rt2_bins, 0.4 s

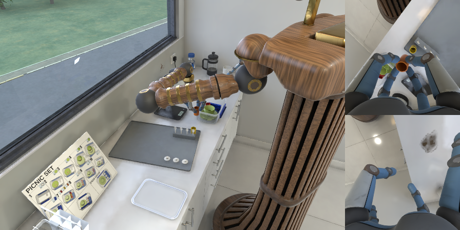R 695 -538 168, -1 2 -100, 85 -53 -2, 53, tips 0 -37 179, 146 0 158, 0 36 179, -146 0 157. L 522 136 212, -12 -22 -97, -49 86 -14, 30, tips 0 24 179, 24 0 179, 0 -25 178, -26 0 179. Base. Camera -478 1032 1102, 67 -47 -57, -59 -81 -2

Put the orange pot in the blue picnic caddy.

0 128 128 128 128 128 128 185 128 128 128 128 128 128 128 128 128 128 128 128 151 59 132 131 128 82 235 128 128 128 128 128 128 128 128 128 128 128 128 128 128 128
